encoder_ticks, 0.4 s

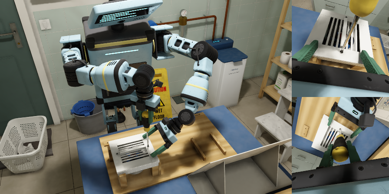R joints 113 0 -88 59 -81 98 -77, 524 23 287, -1 1 -100, 69 72 0, 33. L joints 117 21 -144 83 -147 -34 58, 526 32 131, 6 -85 -53, -100 -7 0, 109. Torso joints 501. Base. Camera 1322 -148 988, -79 17 -59, 24 97 -3
3331,2052,1052,2714,1125,3158,1170,33,3375,2284,415,2997,373,1658,2706,109,501,0,0,2048

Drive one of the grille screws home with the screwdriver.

3340,2058,1025,2724,1149,3139,1786,0,3372,2279,409,2992,371,1659,2709,109,500,0,0,2048
